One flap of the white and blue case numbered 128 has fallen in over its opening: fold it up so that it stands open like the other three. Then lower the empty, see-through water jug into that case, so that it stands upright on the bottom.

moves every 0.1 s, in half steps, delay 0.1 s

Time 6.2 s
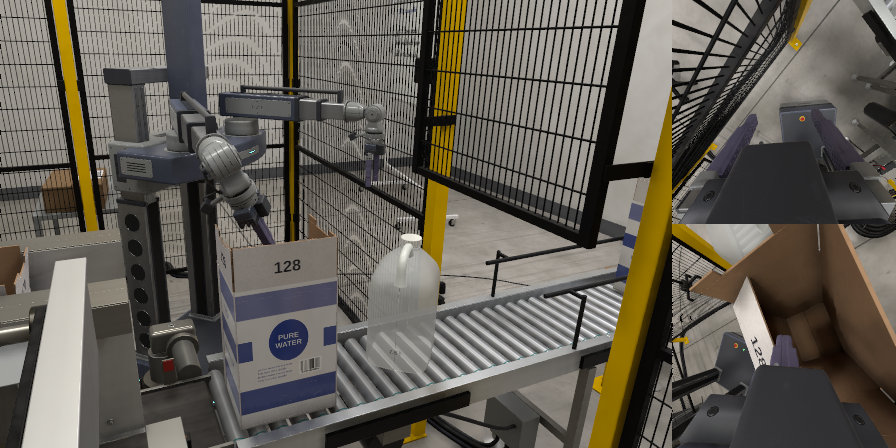C520 R466614512537588531492536407000e435559515 L533622692500600500465500406080e509559701

R481474546514500486500 L500498500
R482474545513500485500
R483474541512500486500
R486476535510500488500
R489480527507500490500
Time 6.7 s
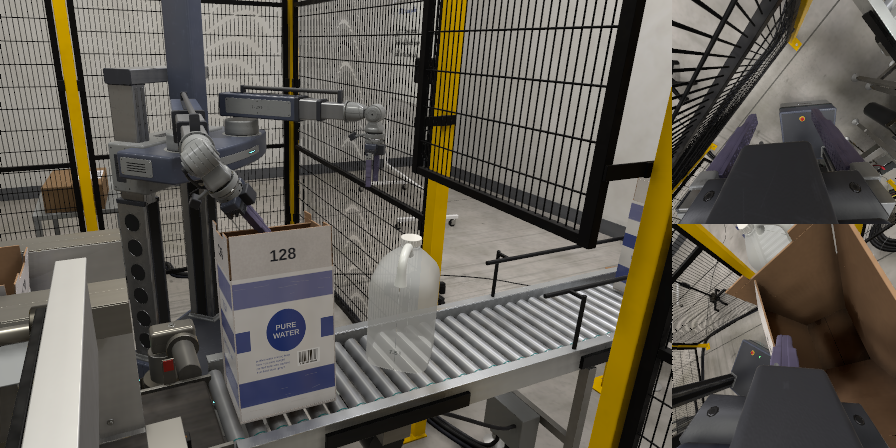C520 R461608523547578541498547412000e425559521 L533622692500600500465500406080e509559701

R497478508505502487500
R504472490503504480500
R508468482502504479500
R509466480501504477500
R510460482499508473500
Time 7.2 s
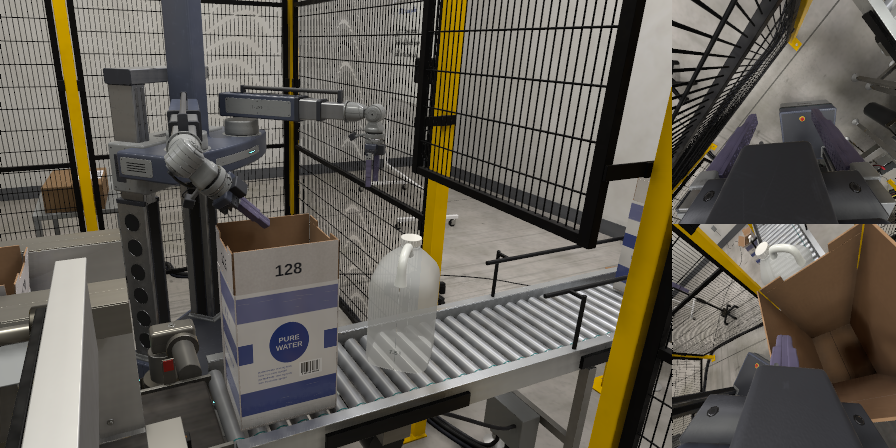C520 R461602522560568542503550414000e418559521 L533622692500600500465500406080e509559701

R513452485497512467514
R527458496494518470508
R545468510491526479512
R563478520489532486500
R572486526489534491520
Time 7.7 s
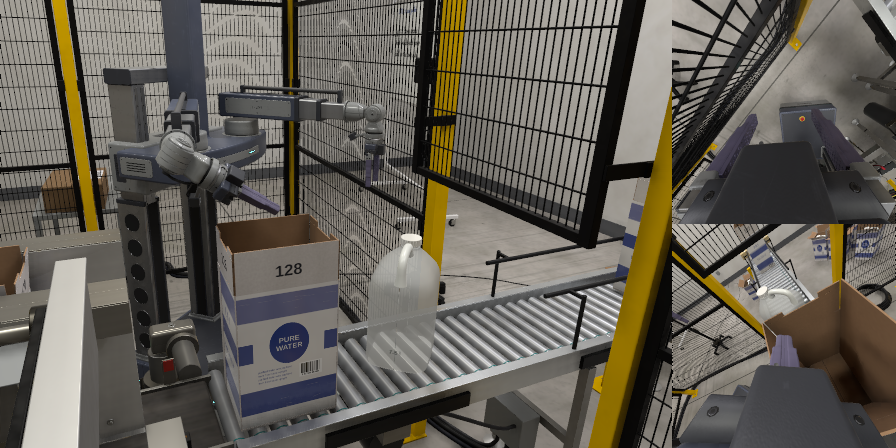C520 R471593521581553524498544410007e414559531 L533622692500600500465500406080e509559701

R574488526490536493500
R573488524487536493510
R573486524486538494500
R573488524487538495508
R574488523486536497500
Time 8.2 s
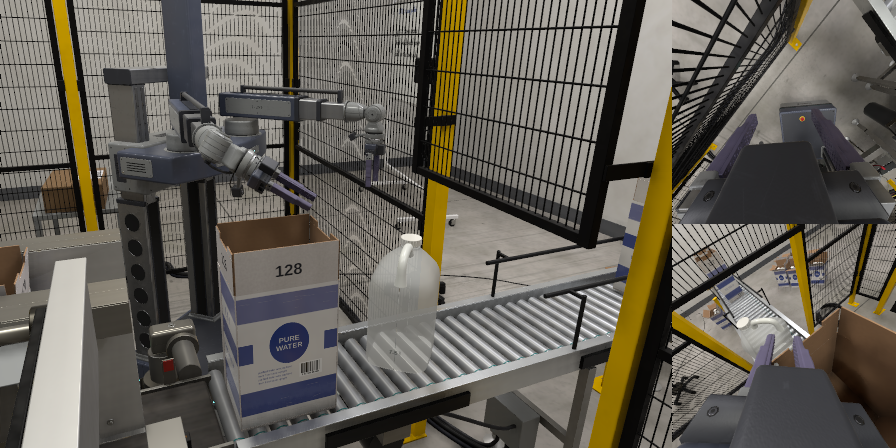C520 R491590528587549490470535411034e427559557 L533622692500600500465500406080e509559701

R573488522487536498507
R573488522487536498500
R570488521486536500507
R569488520486536502500
R566488520486536502506
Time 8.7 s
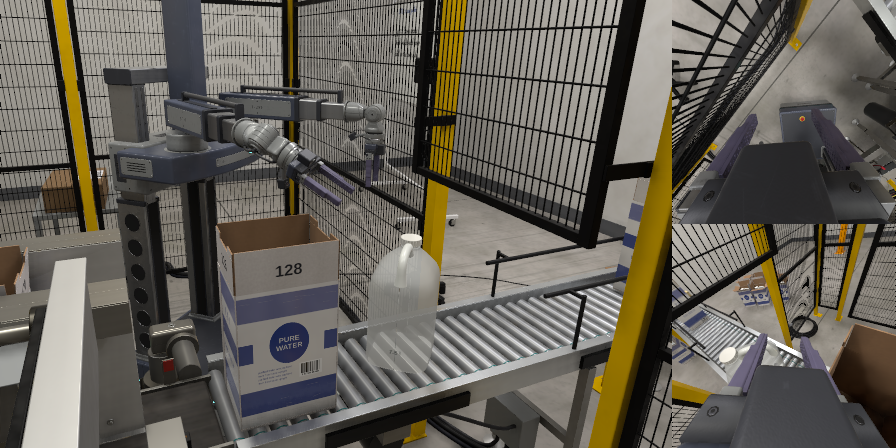C520 R510588533577546456442524422048e446559580 L533622692500600500465500406080e509559701

R560488517487532501500
R556488515490528501500
R552490514491526503507
R549490514490528504500
R551490515490530504507
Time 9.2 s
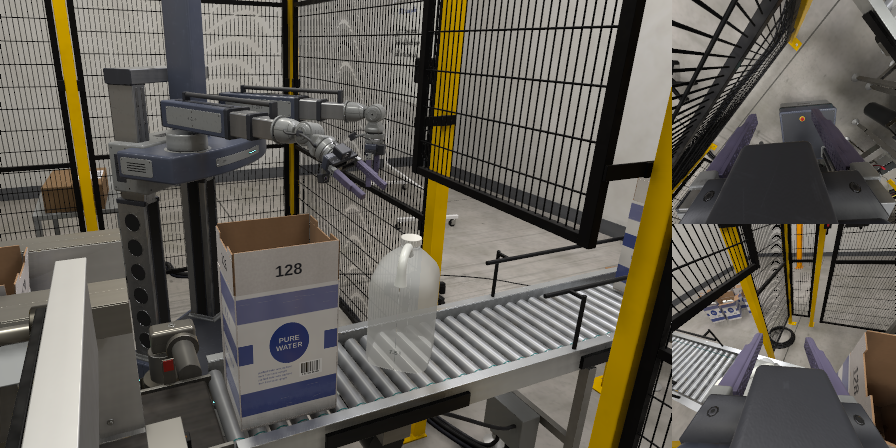C520 R525586537564542435425516436061e463559592 L533622692500600500465500406080e509559701

R556490515490532507500
R562488516490534507507
R563486517488536508500
R562486518488536508505
R558486517491534508500
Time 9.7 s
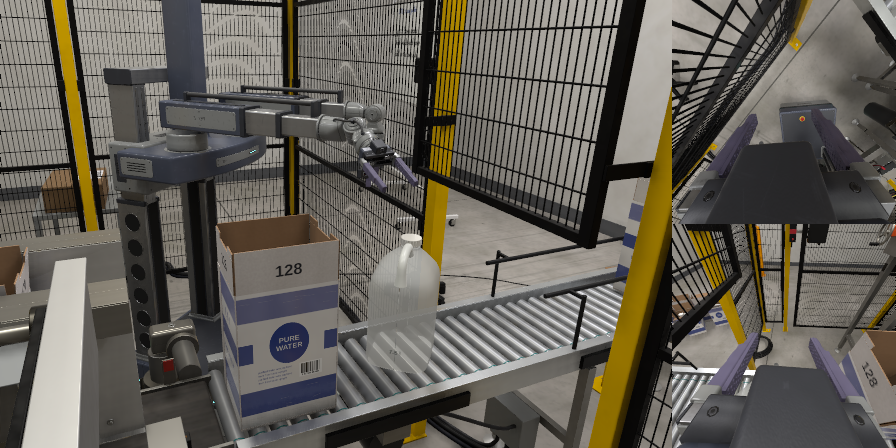C520 R541584542538539416408506461079e491559604 L533622692500600500465500406080e509559701

R548488515493530507500
R529492511494518506500
R511496506
R499498501500502500500
hold
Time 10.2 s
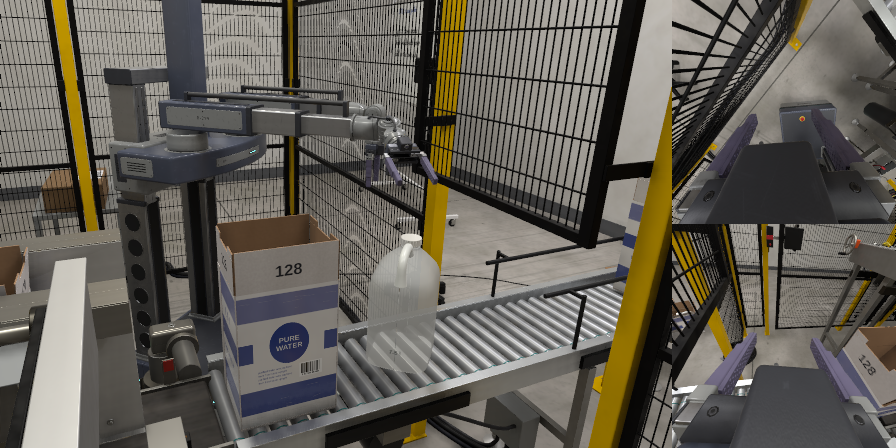C520 R549582545520536409402500478080e513559610 L533622692500600500465500406080e509559701

hold
R500504500 L500504500
R499514499e499518499 L499516501e500518500
R499530499e499532499 L499530501e500532500
R500544500e499540499 L500544500e500540500
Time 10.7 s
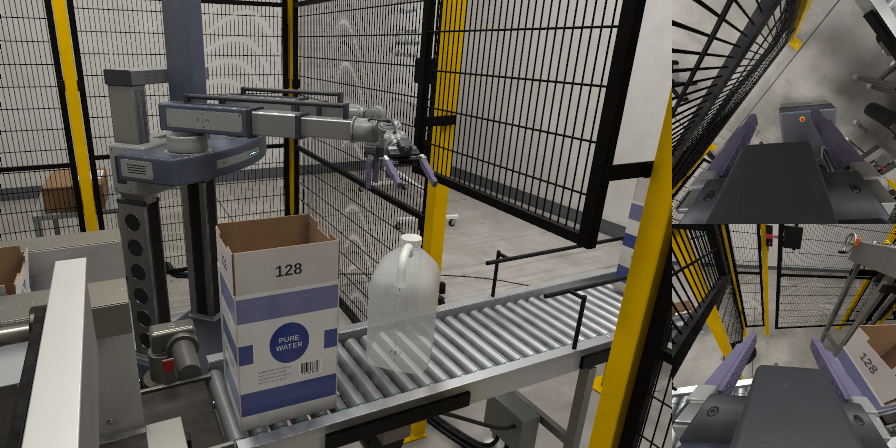C520 R549585545520536409402500478080e513563610 L533625692500600500465500406080e509563701

R499554501e500544497 L500556500e500544500
R499556501e500546497 L500558500e500546500
R499550501e500544497 L499556501e500544500
R500546500e500544500 L499554501e500544500
R500546500e500544500 L499554501e500544500
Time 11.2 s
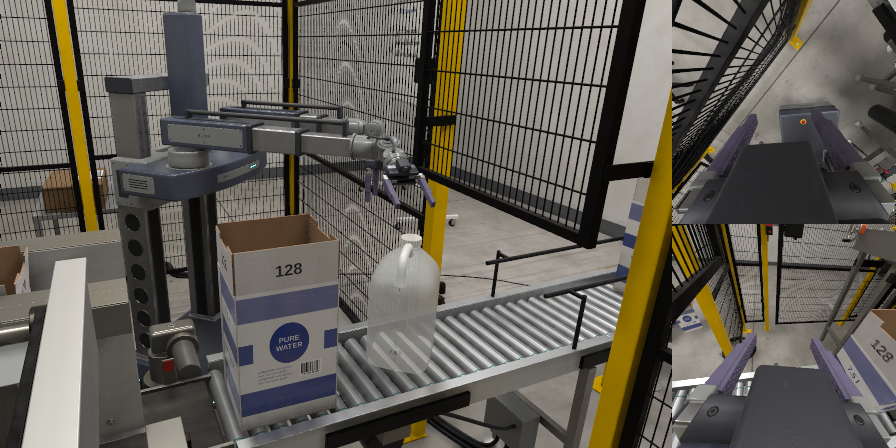C520 R549598545520537409402500478080e513573610 L533637692500600500465500406080e510573701

R499548501e499544499 L500556500e500544500
R497544500e497544500 L499552499e500544500
R499532501e499542501 L499540499e500542500
R500516500 L499522501
L499504501
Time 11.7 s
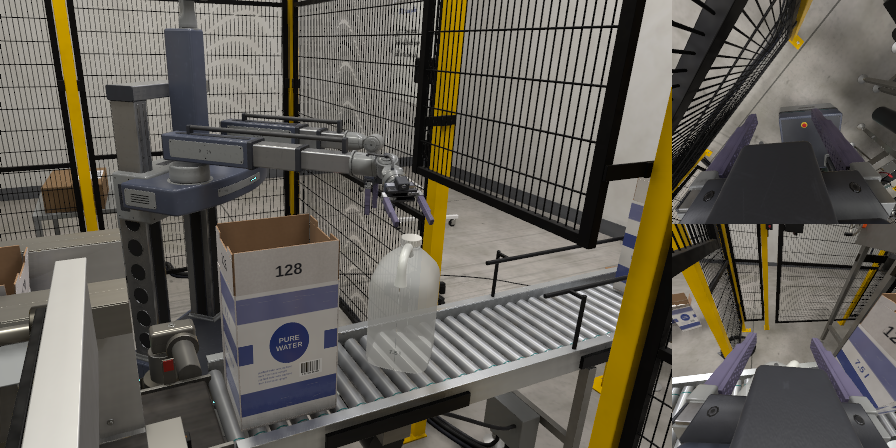C520 R550609545520536409402500478080e513586610 L533649692500600500465500406080e509586701

hold
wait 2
L500498500
R499504501e499506501 L500504500e500506500
R499518501e499520501 L500518500e500520500
R499536501e499536499 L499536501e500536500
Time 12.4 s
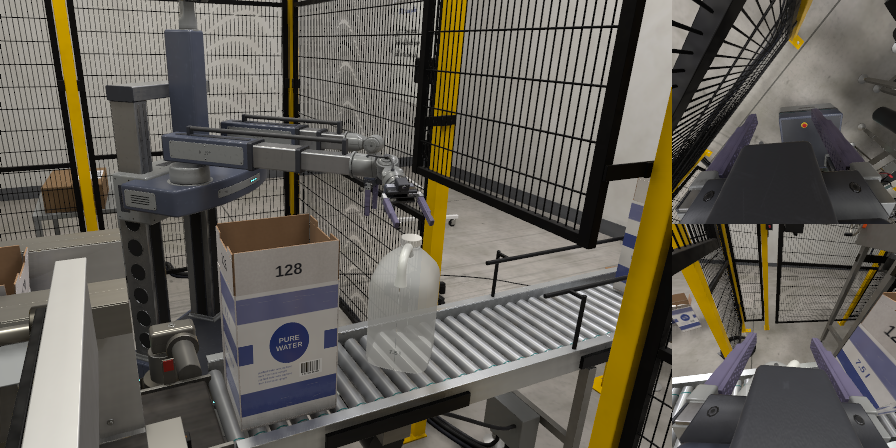C520 R549609545520536409402500478080e513588610 L533649692500600500465500406080e510588701

R500548500e500544497 L499550501e500544500
R500556500e500546497 L500558500e500546500
R499554499e500544497 L500556500e500544500
R497548500e499544499 L500554500e500544500
R499546501e500544500 L499554501e500544500
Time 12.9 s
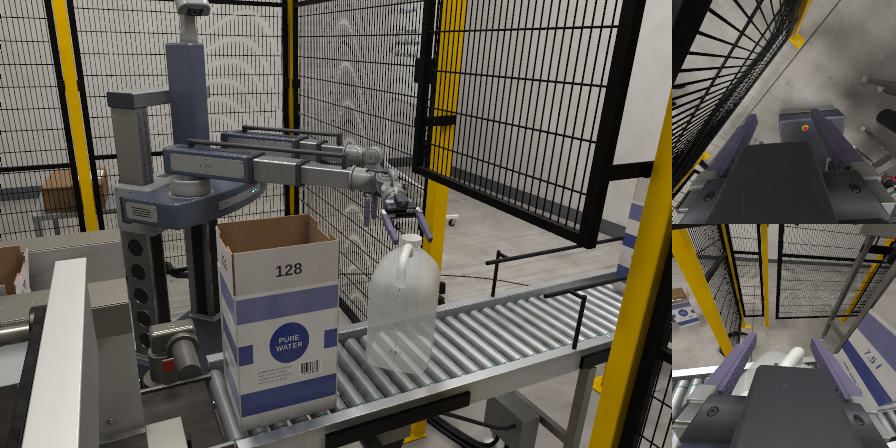C520 R549623545520538410402500478080e513600610 L533662692500600500465500406080e510600701

R499540501e499544501 L499548501e500544500
R500526500e500536503 L500534500e500536500
L499514499
hold
hold
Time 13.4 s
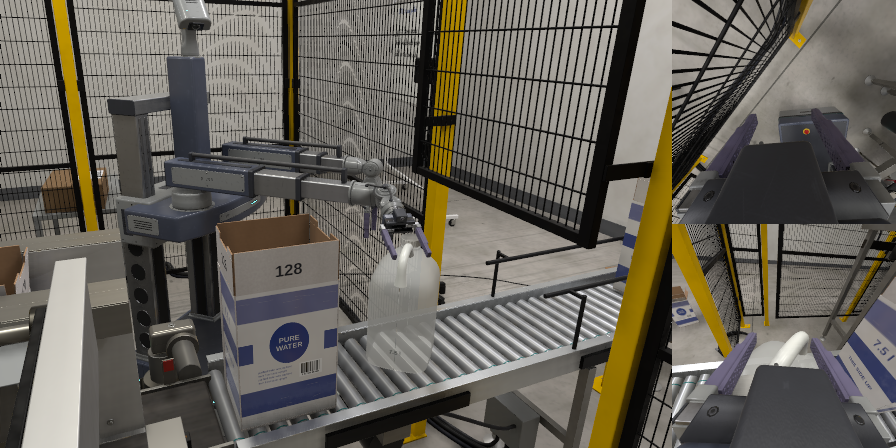C520 R550630545520536409402500478080e513607610 L533670692500600500465500406080e510607701

hold
hold
R496498496
R493498493500500500460
R496498496500500500460
R499498499500500500460
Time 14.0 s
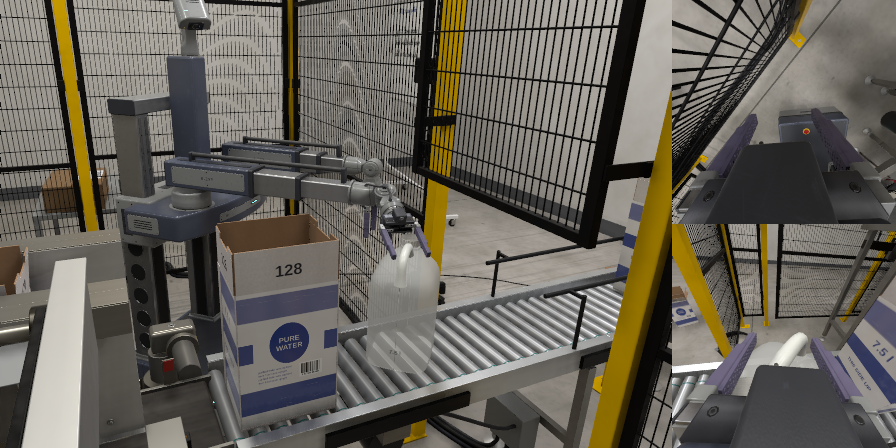C520 R549630544520536409402500478080e513607609 L533670692500600500465500406080e509607701

hold
hold
R499498501500500500460
R499498501500500500460
R499498501500500500460
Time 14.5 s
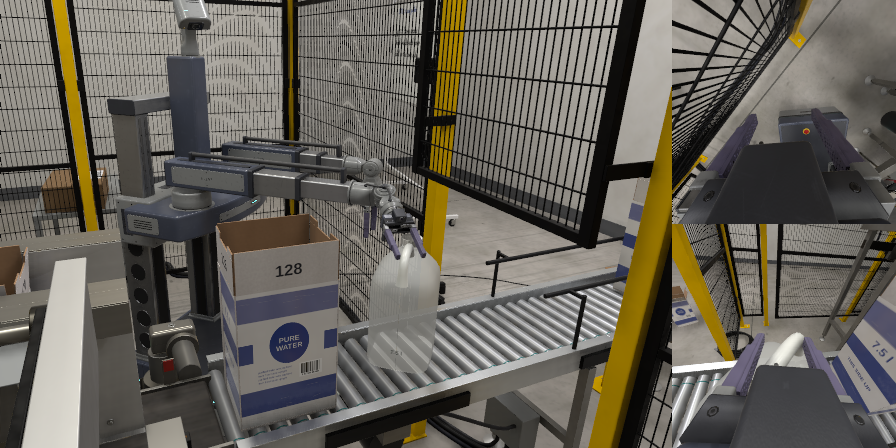C520 R549630544520536409402500478052e513607609 L533670692500600500465500406080e509607701

R500498500500500500460
R500498500500500500490
R500498500500500500490
R500498500500498500490
R500498500500498500490
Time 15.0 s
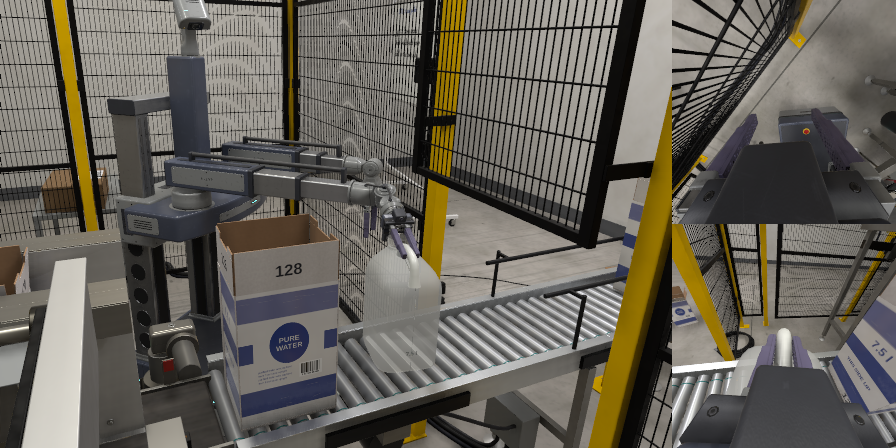C520 R549630544520536409402500478025e513607609 L533670692500600500465500406080e509607701

R497498500500500500476
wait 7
R499496501
hold
hold
R499492501 L499492501
R499478501e500482500 L499478501e500482500
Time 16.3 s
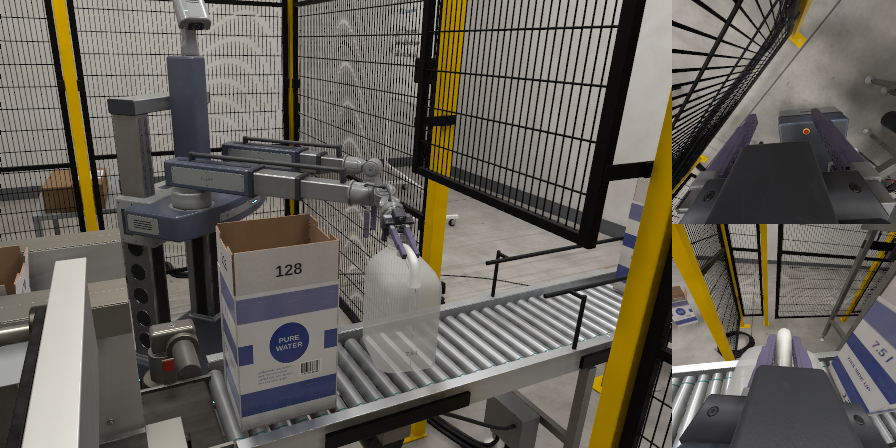C520 R549630544520536409402500478022e512607610 L533670692500600500465500406080e509607701

R499462501e500466500 L499462501e500466500
R499452501e500458500 L500452500e500458500
R499452501e500456500 L500452500e500456500
R500462500e500466500 L500464500e500466500
R500480500e500484500 L499482501e500484500
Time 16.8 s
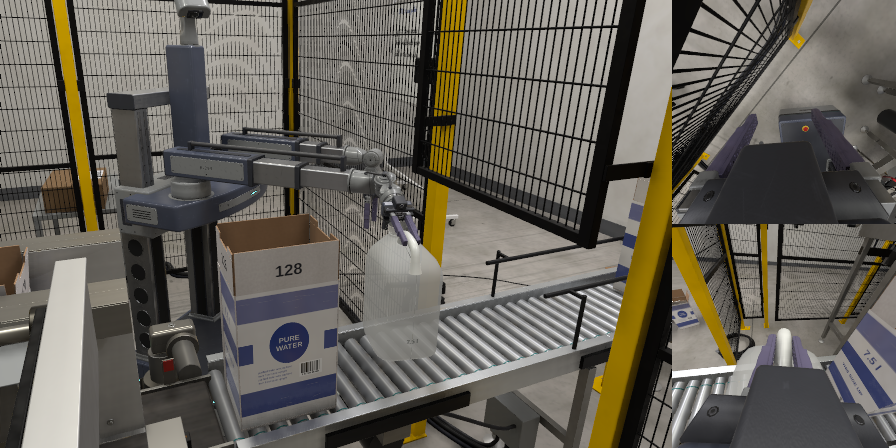C520 R549619544520536409402500478022e512597610 L533659692500600500465500406080e510597701

hold
hold
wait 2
L500496500
R499492501 L500492500
R497486500e500488500 L499486501e500488500
